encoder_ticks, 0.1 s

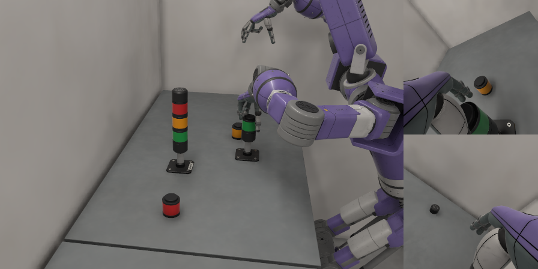R joints 42 113 24 102 109 -80 21, 438 -385 321, 0 0 -100, 100 0 0, 96, tips 15 -12 123, 24 105 124, 6 106 125, -10 40 73. L joints 136 45 -89 123 90 -58 22, 444 19 131, 0 -1 -100, -50 86 -1, 92, tips 15 6 125, 24 -100 126, 6 -101 125, -10 -40 66. Torso joints 332. Base. Camera 426 1366 718, 12 -89 -43, -99 -14 1
2523,3337,2319,3209,3287,1140,2283,96,15,-12,123,24,105,124,6,106,125,-10,40,73,3595,2562,1034,3447,3074,1386,2296,92,15,6,125,24,-100,126,6,-101,125,-10,-40,66,332,0,0,2048

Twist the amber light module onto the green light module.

2523,3337,2319,3209,3287,1140,2283,96,15,-12,123,24,106,124,5,106,125,-10,40,68,3594,2562,1034,3447,3074,1386,2296,92,15,6,125,24,-100,126,6,-101,125,-10,-41,66,332,0,0,2048
